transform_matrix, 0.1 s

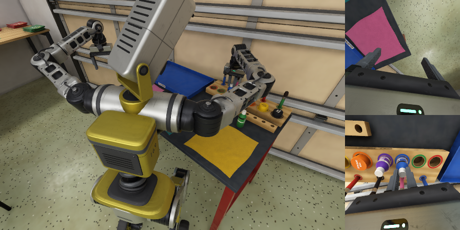R 587 -320 105, 9 -2 -100, 24 97 0, 19. L 425 385 222, 0 0 -100, -36 93 0, 110. Base. Camera -349 -238 648, 72 22 -66, 27 -96 -3
right matrix: -0.966 0.244 0.088 0.587 0.243 0.970 -0.020 -0.320 -0.090 0.002 -0.996 0.105; gripper: 0.019
left matrix: -0.932 -0.363 0.002 0.425 -0.363 0.932 -0.002 0.385 -0.002 -0.003 -1.000 0.222; gripper: 0.110
base: 0.000 0.000 0.000

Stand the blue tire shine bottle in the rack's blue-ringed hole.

right matrix: -0.966 0.243 0.087 0.587 0.242 0.970 -0.022 -0.320 -0.090 0.000 -0.996 0.103; gripper: 0.042
left matrix: -0.932 -0.363 0.002 0.426 -0.363 0.932 -0.002 0.384 -0.001 -0.003 -1.000 0.222
